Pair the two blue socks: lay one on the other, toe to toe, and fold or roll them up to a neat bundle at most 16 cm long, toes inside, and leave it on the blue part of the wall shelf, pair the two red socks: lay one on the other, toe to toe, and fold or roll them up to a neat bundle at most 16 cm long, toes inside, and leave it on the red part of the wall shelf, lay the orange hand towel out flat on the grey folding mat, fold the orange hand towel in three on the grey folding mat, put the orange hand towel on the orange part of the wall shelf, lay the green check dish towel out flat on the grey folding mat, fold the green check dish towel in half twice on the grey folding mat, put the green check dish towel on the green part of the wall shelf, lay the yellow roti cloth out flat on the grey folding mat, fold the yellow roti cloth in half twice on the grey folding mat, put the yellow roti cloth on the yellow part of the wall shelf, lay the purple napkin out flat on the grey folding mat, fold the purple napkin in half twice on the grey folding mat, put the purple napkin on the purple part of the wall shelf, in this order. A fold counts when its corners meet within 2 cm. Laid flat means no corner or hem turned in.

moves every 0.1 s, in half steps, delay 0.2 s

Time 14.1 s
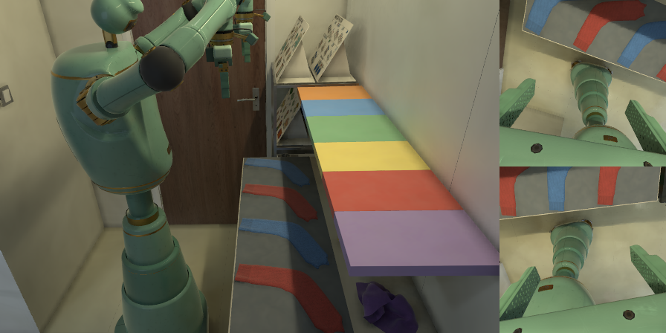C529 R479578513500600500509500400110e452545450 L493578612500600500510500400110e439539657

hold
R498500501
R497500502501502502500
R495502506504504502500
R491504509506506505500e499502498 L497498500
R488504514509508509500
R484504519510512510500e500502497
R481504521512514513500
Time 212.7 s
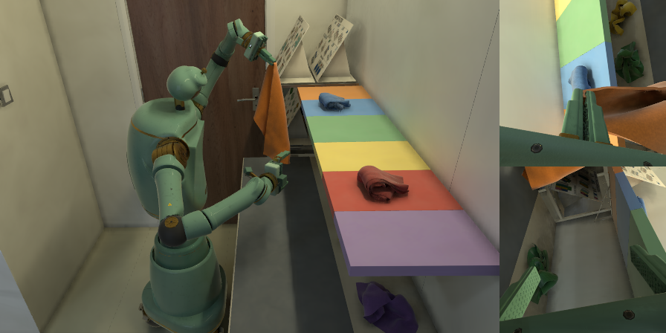C529 R529664552552509585505400507110e438669469 L522588634568553450457585531003e459601716

hold
hold
R496504508505500506500e500510503 L499498498500494503500
R491508514509500513500 L502496496498488504500e505492489
R489510515512500516500 L502496496495488503500
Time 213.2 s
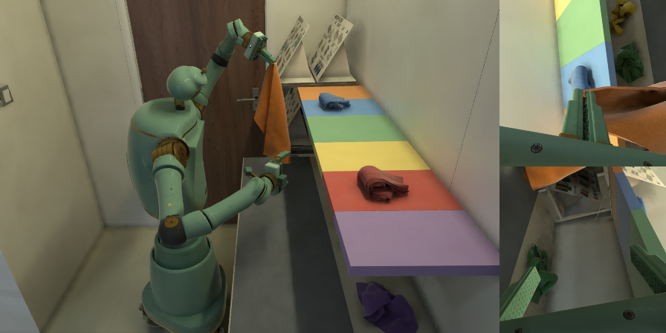C529 R529665553552509585507400506110e438670469 L522588634569553451456585529003e459600716

R490512517512500516494 L502498496494486505500
R488510518513502518500 L502498496494486505500e506492488
R486508518514502519500 L502498496495484506500
R487508519514500519500 L502498496495484506500e509494486
R488508518514500519495 L501496494494484505500
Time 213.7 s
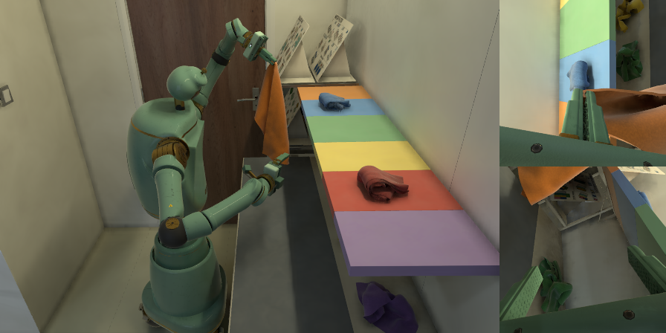C529 R526668558551507586524403494104e438670469 L523588633572554457448584518003e460598713

R488508521515502521500 L503498493492482506500e508492484
R486510522515502521500 L501496494493482507500
R488510521515500521500 L503496493493482507500e506488481
R486510522516500523494 L503498493492482506500
R486512522516502523500 L501498494492482506500e504488482
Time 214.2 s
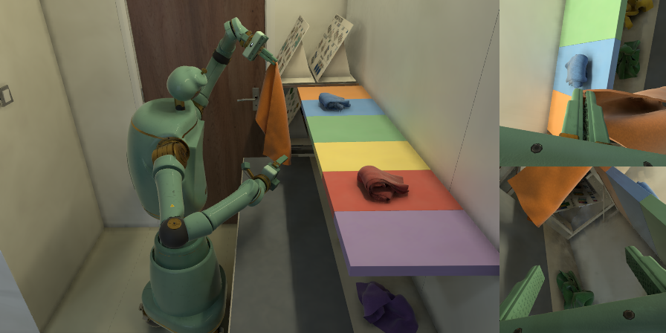C529 R522671563551504586543412479099e439671470 L523587631575556466441581504003e462595708

R486512522516502523500 L499496496492480506500e508490480
R486512525516500523500 L500496493493480507500
R488514524516500523494 L501496492493482507500e504486478
R488514524517502524500 L500496493492482506500
R486514525517502524500 L501498494492480506500e505490477
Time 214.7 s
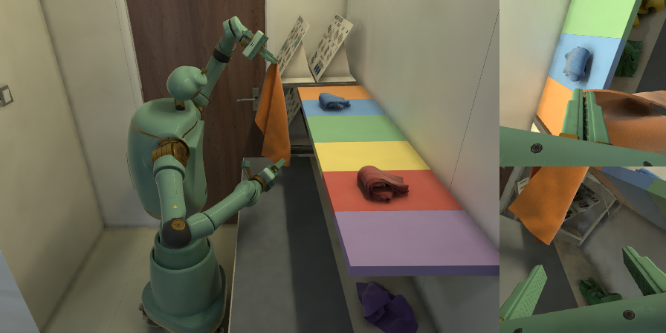C529 R519675570551502586560428466087e440673471 L524586629577559475437576487003e463592702

R486512525516500523500 L501498494493480507500
R485510523515500524494 L502498496493480507500e505490477
R485510520515502524500 L501496494492482506500
R486512522516502523500 L501498494492482506500e511494477
R487510519516500523500 L499498496492482506500
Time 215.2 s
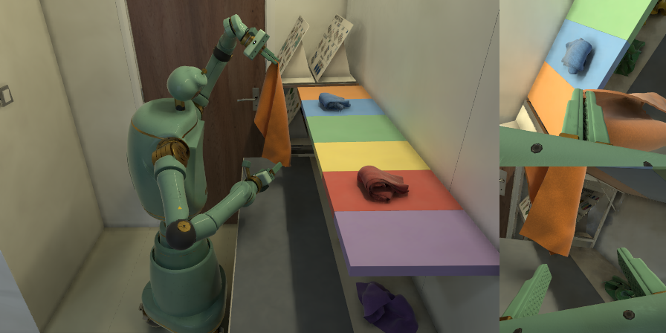C529 R515678576552500585574451455081e443675472 L525586628577563485436571469002e464588696

R487510517516500523495 L501500494493482507500
R486510518515502521500 L498498494495482506500e501490477
R485510520514502519500 L495498494494484505500
R485510520513500518500 L499498496494484505500e503494480
R487510519513500518496 L500498497494484505500
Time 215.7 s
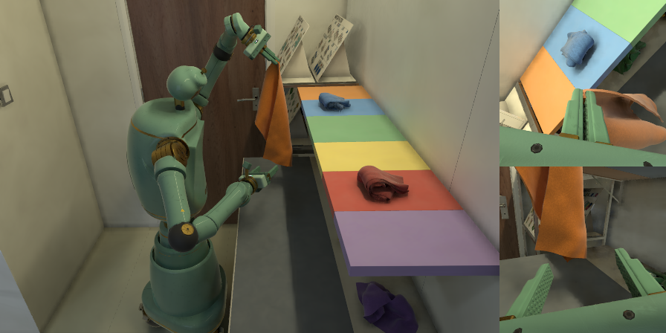C529 R512681582553498585582475448076e443680474 L525586626575566493439564454002e465586689

R489508515513500518500e506510505 L501496494494486505500
R489506513513502518500 L499496496494486505500
R491506514512502516500 L499498496494486505500e505496479
R492506516510500515500 L499498496495488503500
R494504509
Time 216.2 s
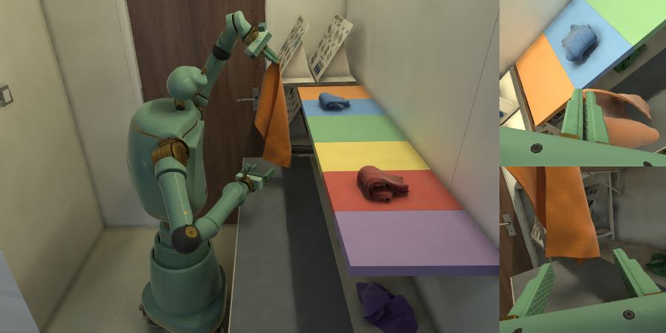C529 R509684587555497584584496445072e445684477 L525585625572570500443558442002e465584684

R497502502501500502503 L499498498
hold
R500498500500500500495
hold
hold
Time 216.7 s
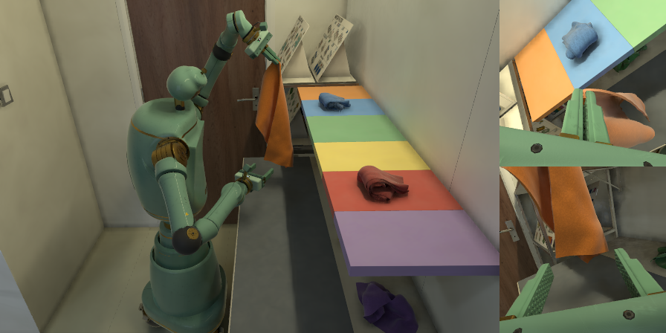C529 R508684588555496584584500445070e445685477 L525586625571570501444557440002e465584682

hold
hold
hold
hold
hold
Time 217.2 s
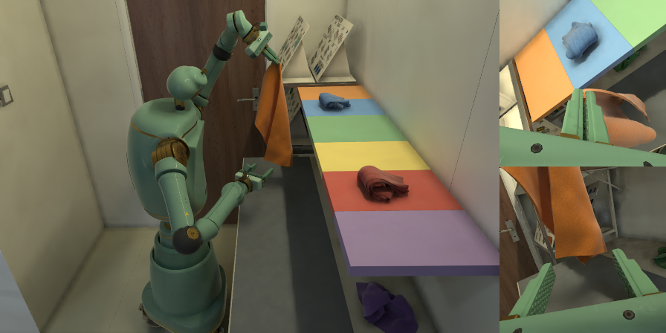C529 R508684588555496584584500445070e445685477 L525586625571570501444557440002e465584683

hold
hold
hold
hold
hold
hold
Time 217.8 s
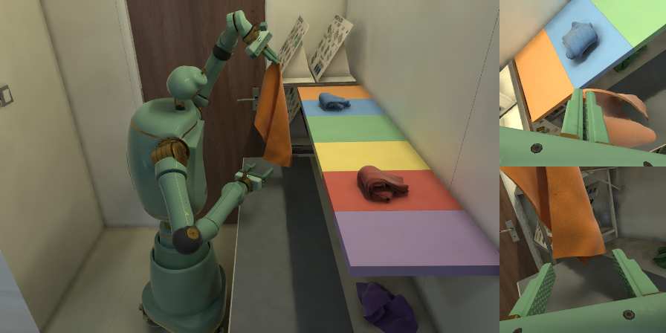C529 R508684588555497584584500445070e445685477 L525586625571570501444557440002e465584683

hold
hold
hold
hold
hold
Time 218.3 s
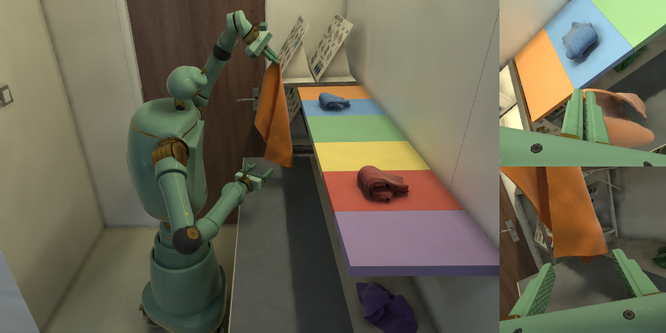C529 R508684588555497584584500445070e445685477 L525586625571570501444557440002e465584683

hold
hold
hold
hold
hold
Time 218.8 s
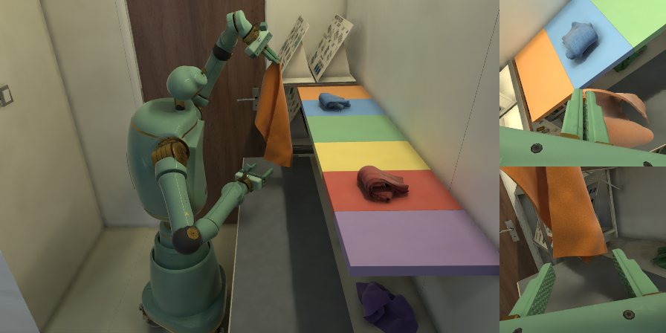C529 R508684588555497584584500445070e445685477 L525586625571570501444557440002e465584683

hold
hold
hold
hold
hold
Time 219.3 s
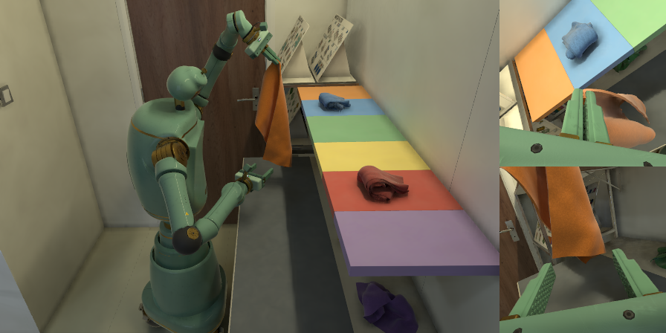C529 R508684588555496584584500445070e445685477 L525586625571570501444557440002e465584683

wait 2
R500500503498502501500 L500500503498494501500
R500502507 L500500507498486501500
R500500507500504500500 L501498509500484500500e498496487
R500500507500506500500 L501498509500484500500
R500500510 L503500508500482500500e503498483
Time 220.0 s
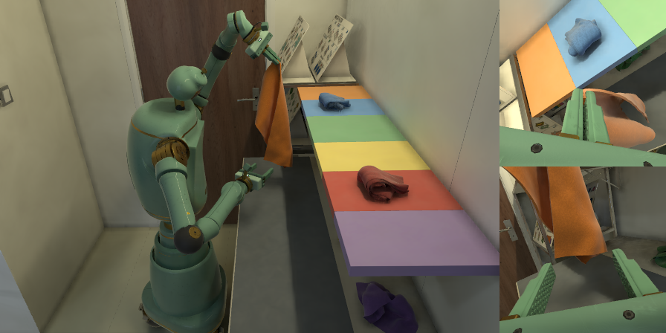C529 R508685589557497582582500443070e446685478 L525586626570571507450557435002e465583681

R501500512498504501500 L501500509502482499500
R501502509498506501500 L501500509500480500500
R500500510500506500500 L501498509500480500500
R498500511500506500500 L500496510500480500500
R500500510498506501500 L500498510500478500500
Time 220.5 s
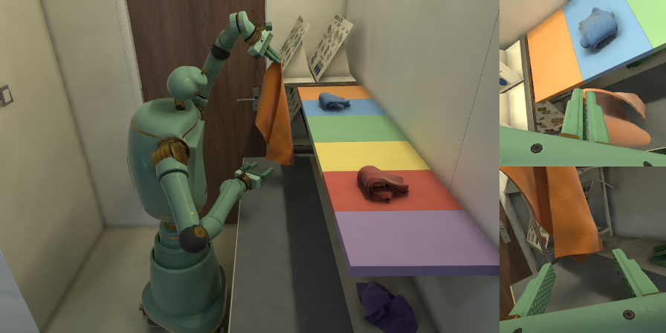C529 R509685592560498580580500440070e450686480 L526586628568571519461557427002e464581676

R500500510498506501500 L500498510500478500500
R500502510500506500500 L503498510502478499500
R500500510500506500500 L501498512502478499500
R500500510498506501500 L500498510500480500500
R500500510498506501500 L500498510500480500500
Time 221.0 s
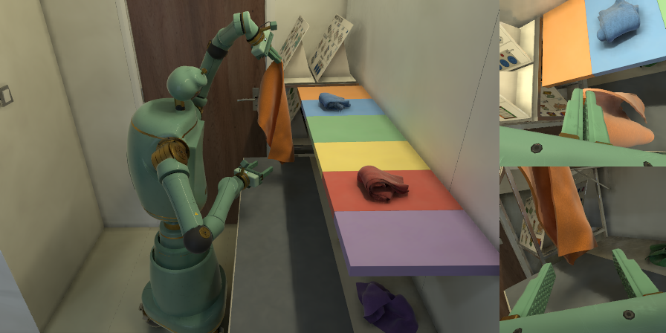C529 R509685594565499576576501435070e453689483 L527586631563571533477557421002e461579669

R501500512500506500500 L498498511500480500500
R501500509500506500500 L500498510500480500500
R500500510498506501500 L500498510499480498500
R500498510498506501500 L500498507502482499500
R499498508500504500500 L500498507502484499500
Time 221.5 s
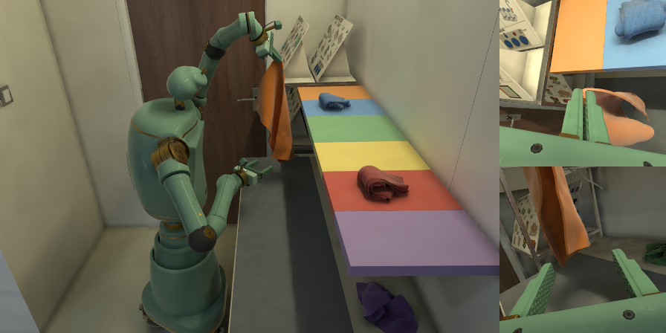C529 R509686597569500572572500431070e456692487 L527585634555571544492557418002e459578663

R500500507500504500500 L503500508499486498500
R502500506500504500500 L503502508499488498500
L501500504502492499500
L498498501
hold
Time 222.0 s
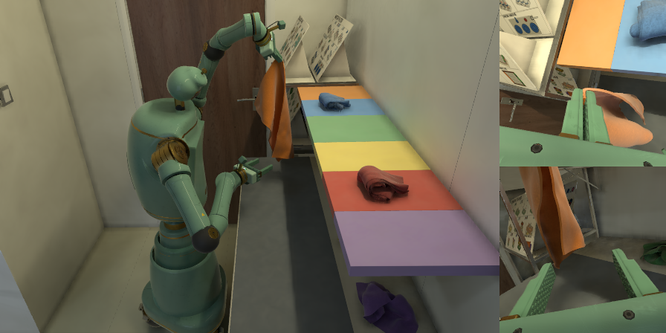C529 R510686599572500570570501428070e457695490 L528586636550570550503557418002e458578658

R498500501
hold
hold
hold
hold
